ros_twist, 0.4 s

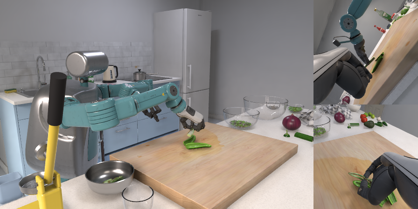R 635 -194 84, 3 47 -88, 95 -30 -12, 0, tips 18 35 106, 19 54 108, 7 45 62. L 481 -102 109, 55 -18 -82, -53 68 -51, 0, tips 21 -44 80, 18 -47 124, 6 -44 74. Camera 504 -1213 431, -2 97 -22, 100 2 -1

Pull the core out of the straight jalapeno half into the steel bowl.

right_twist: {linear: {x: -0.098, y: -0.108, z: 0.008}, angular: {x: -0.01, y: 0.01, z: -0.23}}
right_gripper: {position: 0.000}
right_thumb: {thumb_x: 0.000, thumb_y: 0.000, thumb_z: 0.000}
right_index: {index_x: 0.000, index_y: 0.000, index_z: 0.000}
right_middle: {middle_x: 0.000, middle_y: 0.000, middle_z: 0.000}
left_twist: {linear: {x: 0.000, y: 0.000, z: 0.000}, angular: {x: 0.00, y: 0.00, z: 0.00}}
left_gripper: {position: 0.000}
left_thumb: {thumb_x: 0.000, thumb_y: 0.000, thumb_z: 0.000}
left_index: {index_x: 0.000, index_y: 0.000, index_z: 0.000}
left_middle: {middle_x: 0.000, middle_y: 0.000, middle_z: 0.000}
